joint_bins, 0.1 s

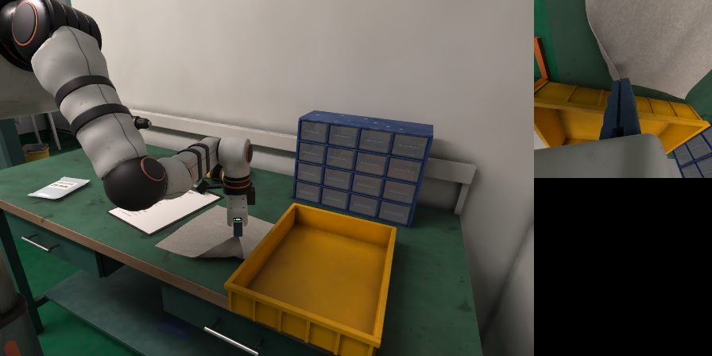R joints -18 41 112 38 -87 72, 309 -352 899, 2 -1 -100, 85 53 2, 1. Torso joints 914. Camera -260 -701 1329, 83 40 -39, 45 -89 4

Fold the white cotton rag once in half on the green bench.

148 117 117 121 114 131 0 128
